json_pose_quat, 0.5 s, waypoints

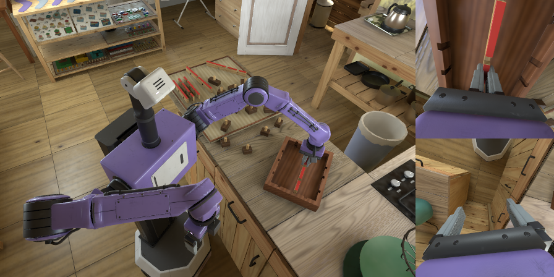R 392 -160 337, 0 0 -100, 0 100 0, 94. L 538 471 72, 1 0 -100, -99 -10 -1, 11. Base. Camera 564 -383 1067, -37 54 -75, 82 57 0
{"right": {"position": [0.392, -0.160, 0.337], "rotation": [0.001, -0.001, 1.000, 0.000], "gripper": 0.094}, "left": {"position": [0.538, 0.471, 0.072], "rotation": [0.001, -0.743, 0.669, -0.002], "gripper": 0.011}, "base": [0.000, 0.000, 0.000]}

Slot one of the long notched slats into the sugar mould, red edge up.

{"right": {"position": [0.392, -0.161, 0.337]}, "left": {"position": [0.538, 0.471, 0.067], "gripper": 0.000}}
